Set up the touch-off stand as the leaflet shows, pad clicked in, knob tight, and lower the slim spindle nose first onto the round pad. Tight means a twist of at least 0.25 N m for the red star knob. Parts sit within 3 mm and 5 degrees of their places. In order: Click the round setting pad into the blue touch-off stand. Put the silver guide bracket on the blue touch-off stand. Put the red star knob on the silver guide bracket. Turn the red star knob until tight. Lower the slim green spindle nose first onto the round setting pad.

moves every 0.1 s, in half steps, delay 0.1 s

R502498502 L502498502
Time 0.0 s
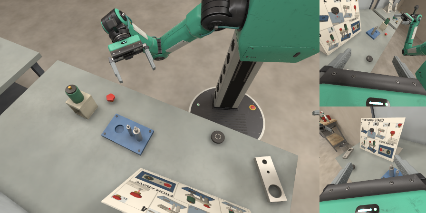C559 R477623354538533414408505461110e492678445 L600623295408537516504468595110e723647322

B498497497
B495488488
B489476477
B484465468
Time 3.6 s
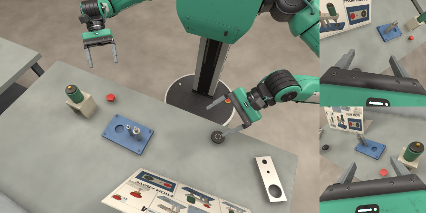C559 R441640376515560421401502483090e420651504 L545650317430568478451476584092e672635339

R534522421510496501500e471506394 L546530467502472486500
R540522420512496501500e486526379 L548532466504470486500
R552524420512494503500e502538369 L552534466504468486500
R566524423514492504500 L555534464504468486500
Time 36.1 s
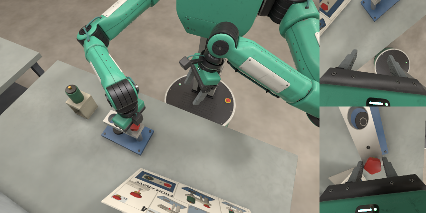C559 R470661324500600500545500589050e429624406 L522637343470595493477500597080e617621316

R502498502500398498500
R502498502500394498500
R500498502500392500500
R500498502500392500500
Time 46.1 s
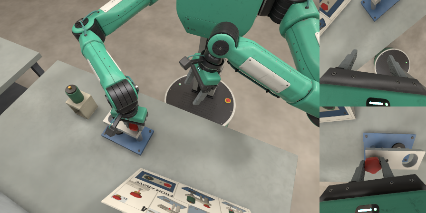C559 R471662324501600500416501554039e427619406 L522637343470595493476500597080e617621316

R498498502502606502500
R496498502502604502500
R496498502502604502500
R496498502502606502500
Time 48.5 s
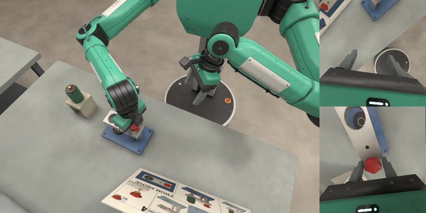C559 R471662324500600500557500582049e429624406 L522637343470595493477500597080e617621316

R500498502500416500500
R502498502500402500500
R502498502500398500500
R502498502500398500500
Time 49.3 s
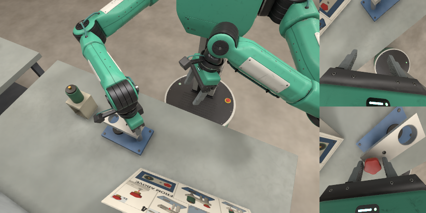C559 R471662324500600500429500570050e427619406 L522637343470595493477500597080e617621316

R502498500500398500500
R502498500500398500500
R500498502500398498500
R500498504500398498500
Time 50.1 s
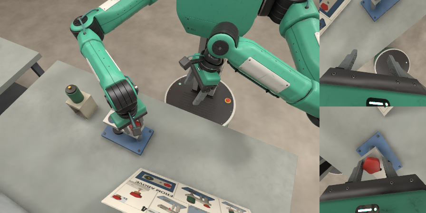C559 R471662324500600500438500421050e427615406 L522637343470595493477500597080e617621316

R502496502500398498500
R500498502500398498500
R500500502500398500500
R500498502500402500500
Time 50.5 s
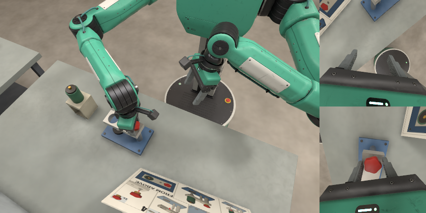C559 R470662324500600500513500401050e426613406 L522637343470595493477500597080e617621316

R502498500500412500485
R502498500500444500500
R502498502500484500500
R500498502500532500500
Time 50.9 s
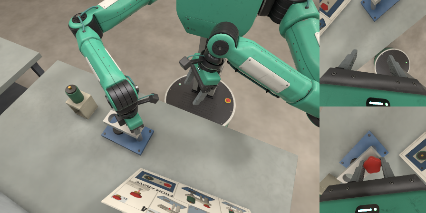C559 R471662324500600500553500415039e427613406 L522637343470595493476500597080e617621316

R500498502500570500500
R500498502500592500500
R500498502500604500500
R500498502500608502500
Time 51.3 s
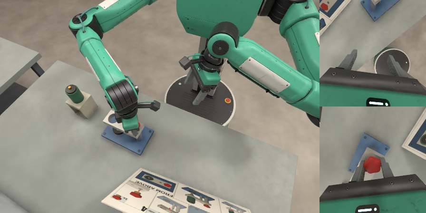C559 R471662324501600500489500401039e427614406 L522637343470595493477500597080e617621316

R500498502500608502500
R500498500500606502500
R500498500500606502500
R500498500500608502500
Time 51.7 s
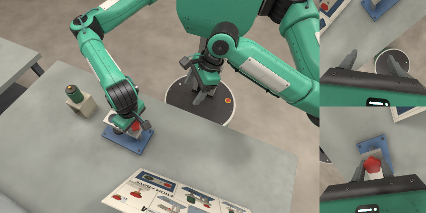C559 R471662324500600501420500440039e427615406 L522637343470595493477500597080e617621316

R500498500498608502500
R498498500498608502500
R498498500500608502500
R498498500500608502500
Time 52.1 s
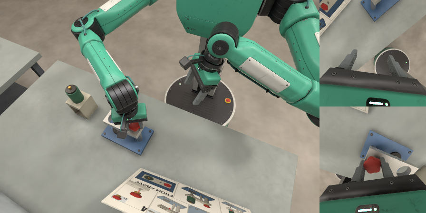C559 R471662324501600500400501509039e427618406 L522637343470595493476500597080e617621316

R498498500500608502500
R496498500500608504500
R496498500500608504500
R496498500500608502500
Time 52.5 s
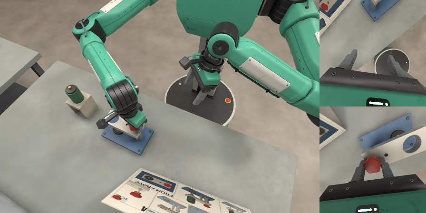C559 R471662324501600500448501586039e428620406 L522637343470595493476500597080e617621316

R496498500502608502500
R496498502502608502500
R496498502500606502500
R496498502500598502500
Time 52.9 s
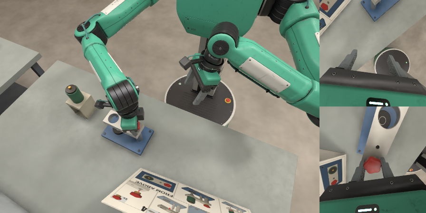C559 R471662324500600500528500596038e428622406 L522637343470595493476500597080e617621316

R496498502500584502500
R496498503500550502500
hold
R498498504500502500500
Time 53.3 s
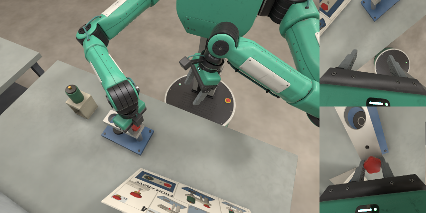C559 R471662323500600500563500578038e429624406 L522637343470595493476500597080e617621316

hold
R498498504500498500515
R496498503500492502511
R498498504500480500500
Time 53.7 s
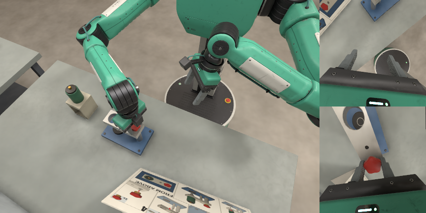C559 R471662324500600500562500578054e429624406 L522637343470595493477500597080e617621316

R502498502500448500500
R502498500500416500500
R500498502500402500500
R500498502500398500500
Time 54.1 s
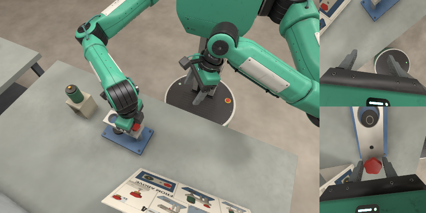C559 R471662324500600500520500598049e428622406 L522637343470595493477500597080e617621316

R502498502500398500500
R502496502500398498500
R500496502500398498500
R500498502500398500500
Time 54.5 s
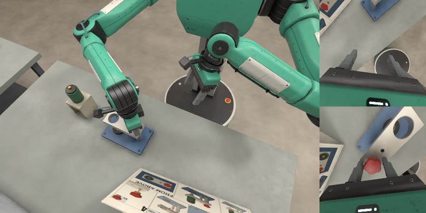C559 R470662324500600500436500577049e428619406 L522637343470595493476500597080e617621316

R502498502500398500500
R502498502500398498500
R500498502498398498500
R500498502498398500500
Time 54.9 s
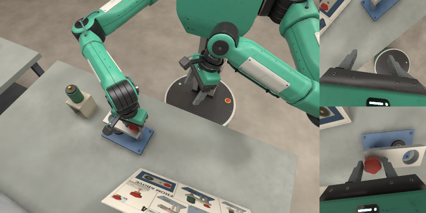C559 R470662324500600500400500509049e427617406 L522637343470595493476500597080e617621316

R502498502500398500500
R502498502500398498500
R502498500500398498500
R500498502500398500500
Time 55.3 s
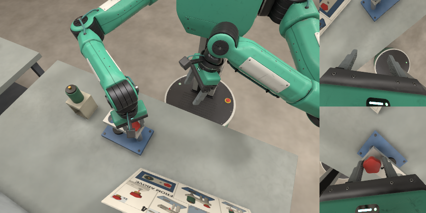C559 R471662324500600500424500435049e427615406 L522637343470595493477500597080e617621316

R502498502500396500500
R502498502500396500500
R500498502500398498500
R500498502500400498500
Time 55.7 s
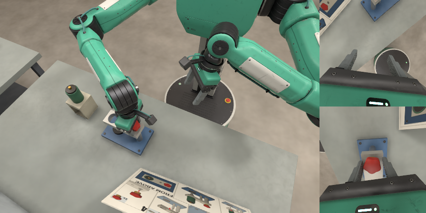C559 R471662324500600500493500400049e427614406 L522637343470595493476500597080e617621316

R500498502500402500500
R502498502500412500485
R502498502500446500500
R502498502500484500500
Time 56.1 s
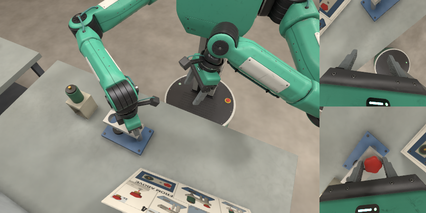C559 R471662324500600500550500413039e427613406 L522637343470595493476500597080e617621316

R500498502500530500500
R500498502500570500500
R500498502500592500500
R500498502500604500500
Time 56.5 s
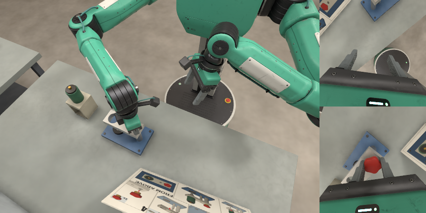C559 R471662324500600500520500402038e427613406 L522637343470595493476500597080e617621316

R500498502500608502500
R500498502500608502500
R500498500500606502500
R500498500500606500500
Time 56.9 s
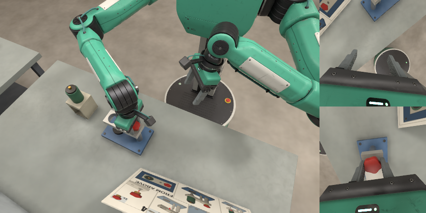C559 R471662324500600500442500419038e427615406 L522637343470595493477500597080e617621316

R500498500500608500500
R500498500500608502500
R498498500500608502500
R498498500498608502500
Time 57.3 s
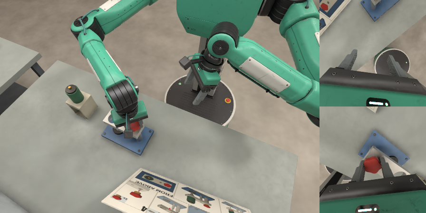C559 R471662324501600501400501499038e427617406 L522637343470595493477500597080e617621316

R498498500498608502500
R498498500500608502500
R496498500502608502500
R496498500502608502500
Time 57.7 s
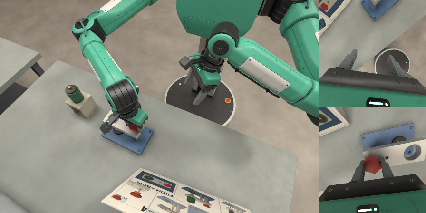C559 R471662324501600500424501565038e427619406 L522637343470595493476500597080e617621316

R496498500500608504500
R496498500500608504500
R496498502500608502500
R496498502502606502500
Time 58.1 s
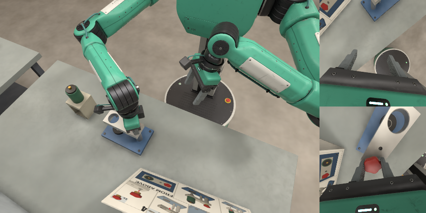C559 R471662324500600499508500600038e428622406 L522637343470595493476500597080e617621316

R496498502502598502500
R496498502500584500500
R496498503500550500500
hold
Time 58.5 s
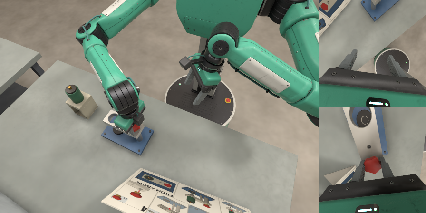C559 R471662323500600500562500578038e429624406 L522637343470595493476500597080e617621316

hold
hold
R500498502500500500500
hold
hold
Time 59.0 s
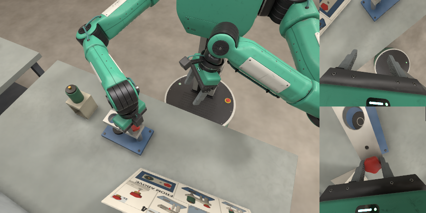C559 R471662323500600500563500578038e429624406 L522637343470595493477500597080e617621316

hold
R500498502
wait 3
R498498504500492500514
R498498504500480500511
R498498504500448500500
R500498502500416500500
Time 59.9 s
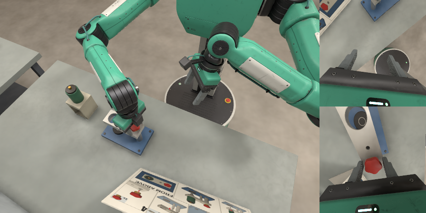C559 R471662324500600500546500589049e428623406 L522637343470595493477500597080e617621316

R500498502500402500500
R502498502500398500500
R502498502500398500500
R500496502500398500500
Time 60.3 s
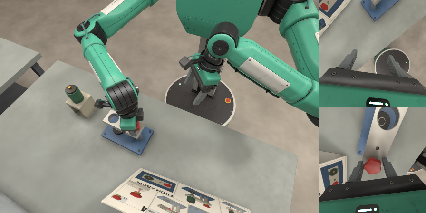C559 R471663324500600500480500598049e428620406 L522637343470595493476500597080e617621316

R500498502500398498500
R502498502500398498500
R502498502498398500500
R500498502498398500500
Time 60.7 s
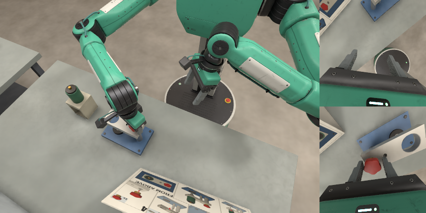C559 R471662324500600500411500546049e427618406 L522637343470595493477500597080e617621316

R500498502500398498500
R502498500500398498500
R502498502500398500500
R502498502500398500500
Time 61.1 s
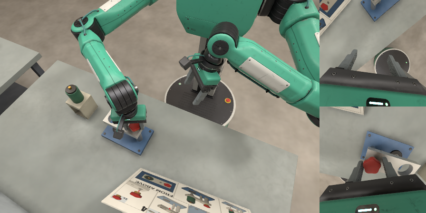C559 R471662324500600500405500469049e427616406 L522637343470595493476500597080e617621316

R502498502500398500500
R500498502500398498500
R500498502500398498500
R500498502500398500500
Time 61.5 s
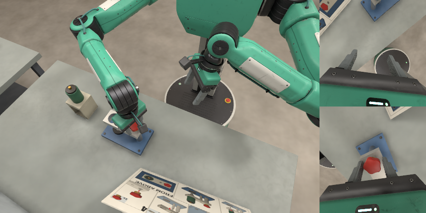C559 R470663324500600500455500411049e427614406 L522637343470595493477500597080e617621316

R502498502500398500500
R502496502500398498500
R502498502500402498500
R500498502500412500481
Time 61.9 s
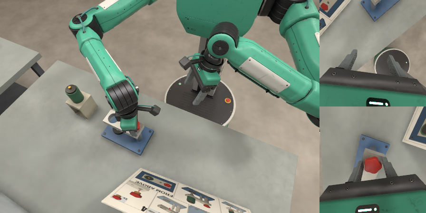C559 R471662324500600500531500405049e427613406 L522637343470595493476500597080e617621316

R500498502500444500500
hold
R500498502500512500500
R500498502500536500500
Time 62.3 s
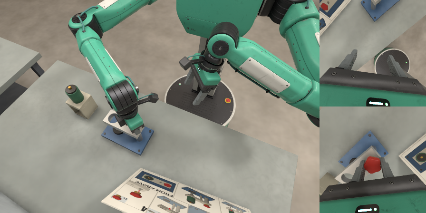C559 R471662324500600500552500415038e426613406 L522637343470595493476500597080e617621316

R500498502500560500500
R500498502500578500504
R500498502500590500500
R500498502500598502500
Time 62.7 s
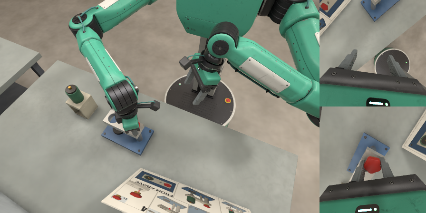C559 R471662324500600500505500400038e426614406 L522637343470595493477500597080e617621316

R500498502500600502500
R500498500500600500500
R500498500500602500500
R500498500500602502500
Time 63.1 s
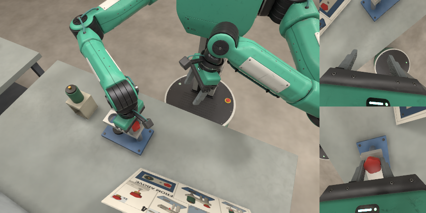C559 R471663324500600500426501432038e427615406 L522637343470595493477500597080e617621316

R500498500500600502500
R500498500500600502500
R498498500498602502500
R498498498498602502500
